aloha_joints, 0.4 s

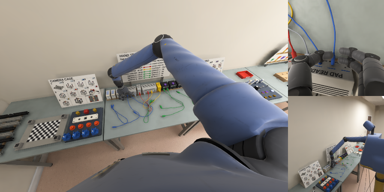R joints 87 3 -124 77 -65 2 75, 780 35 40, 0 -16 -99, 0 99 -16, 13, tips 0 -19 159, 15 16 159, -15 16 160. Torso joints 874. Base. Head -12 52. Camera 131 -19 882, 60 -13 -79, -21 -98 0
[1.524, 0.053, -2.170, 1.341, -1.127, 0.041, 1.317, 0.08, 0.000, -0.019, 0.159, 0.015, 0.016, 0.159, -0.015, 0.016, 0.160, 0.874, 0.000, 0.000, 0.000, -0.208, 0.907]

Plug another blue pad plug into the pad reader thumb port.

[1.524, 0.049, -2.171, 1.318, -1.126, 0.048, 1.300, 0.07, 0.000, -0.017, 0.158, 0.015, 0.016, 0.159, -0.015, 0.016, 0.161, 0.874, 0.000, 0.000, 0.000, -0.208, 0.907]
